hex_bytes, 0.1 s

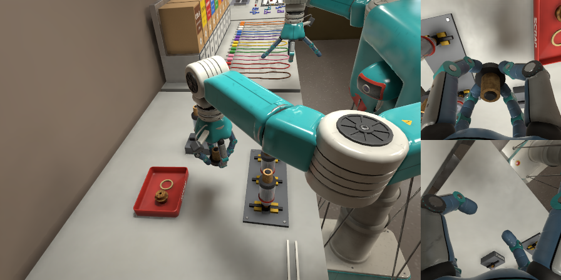R 251 374 895, 0 100 0, -20 0 -98, 48, tips 0 -31 111, 97 0 108, 0 31 111, -95 0 110. L -27 425 457, 0 100 0, -92 0 -40, 32, tips 0 23 122, 24 0 122, 0 -23 123, -23 0 122. Base. Camera 564, -6 63 78, 99 10 0

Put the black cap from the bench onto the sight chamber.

8008008008008008009E38008008008008008008008008008008008007F676079B8017FB70ADC3800800800800800800800800800800800800800800800
